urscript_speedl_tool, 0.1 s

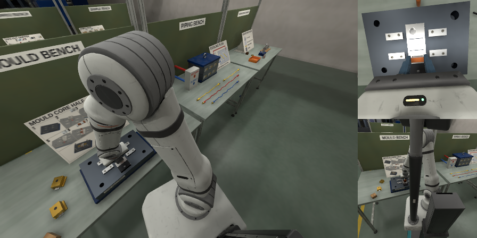R -320 600 281, -27 93 25, 69 0 73, 33. Base. Head -29 47. Camera 714, 0 73 68, 100 0 0

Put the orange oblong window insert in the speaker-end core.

speedl(in_tool([-0.004, 0.001, 0.051, 0.00, 0.00, 0.00]), a=5)
rq_move(254)
set_base([0.000, 0.000, 0.00])
set_head([0.00, 0.00])
